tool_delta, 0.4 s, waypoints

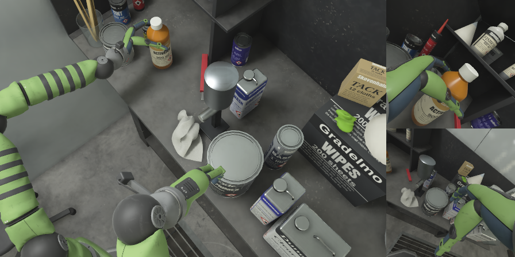R -7 759 155, 0 100 0, 77 0 64, 118, tips 15 -28 141, 23 110 144, 6 110 144. L -115 1020 787, 91 31 27, 28 0 -96, 85, tips 14 12 145, 23 -87 144, 5 -89 145. Camera 1182, 0 92 39, 100 0 0

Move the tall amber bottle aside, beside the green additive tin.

R500500500500500500500 L491500503500500500486t505464505i499526495m501517497
